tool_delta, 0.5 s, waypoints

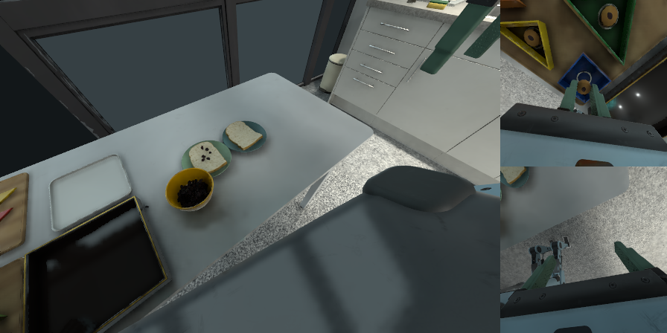R 318 108 287, 0 100 0, 89 0 45, 110. L -448 380 -126, 0 100 1, 39 0 92, 24. Base. Camera 440, 0 81 58, 100 0 0

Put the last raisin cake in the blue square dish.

R500501500 L502500513500499500497 B500500500
